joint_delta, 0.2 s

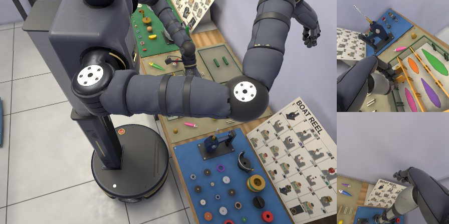R joints 101 16 -73 85 -115 97 -115, 591 -9 1305, 0 0 -100, 100 0 0, 96, tips 15 -12 123, 21 106 124, 4 106 125, -13 107 122, -28 104 102. L joints 24 54 -68 111 57 -35 -24, 354 133 829, 4 -3 -100, -31 95 -4, 0, tips 15 -41 124, 24 -54 125, 5 -54 125, -10 -42 56, -22 -42 51. Torso joints 817. Base. Camera 225 -563 1764, 2 53 -85, 100 1 3

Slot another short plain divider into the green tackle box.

L504489488468533514469500t502486495i498506498m500507497r500500500l500500501 B500500500
